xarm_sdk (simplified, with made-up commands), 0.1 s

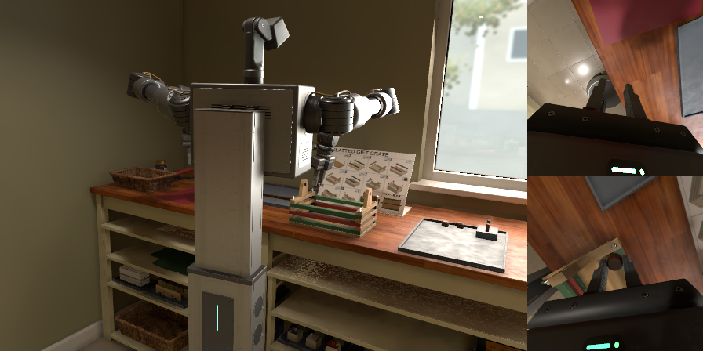R 548 -93 148, 9 19 -98, 91 -41 0, 27. L 435 459 212, 0 0 -100, 70 -71 0, 33. Base. Camera -1158 -534 515, 91 37 -19, 38 -92 3
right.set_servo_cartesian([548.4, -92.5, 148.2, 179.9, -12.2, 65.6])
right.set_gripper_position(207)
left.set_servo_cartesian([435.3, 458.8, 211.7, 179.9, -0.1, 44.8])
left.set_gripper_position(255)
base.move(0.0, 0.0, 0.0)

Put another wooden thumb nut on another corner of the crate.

right.set_servo_cartesian([551.0, -86.8, 147.0, 179.9, -12.2, 65.6])
right.set_gripper_position(1)
left.set_servo_cartesian([435.2, 459.2, 211.5, 179.9, -0.1, 44.8])
